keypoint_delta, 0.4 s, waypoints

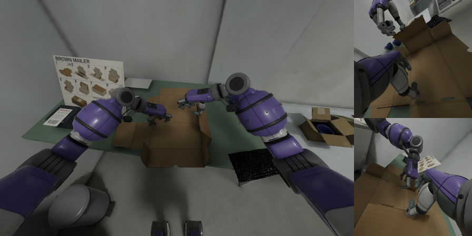R 49 388 353, -25 96 7, -93 -26 25, 24, tips 16 20 106, 16 74 108, 6 43 75, -10 40 66. L -82 474 354, 7 100 3, -96 7 -26, 25, tips 16 -20 107, 16 -75 108, 6 -44 75, -10 -40 66. Base. Head 0 51. Camera 1369, 0 77 63, 100 0 0

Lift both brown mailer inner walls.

R470572508563498484551519487t500499500i499500500m500500500r500500500 L390493498535501508525491505t501499500i500500500m500500500r500500499 B500500500
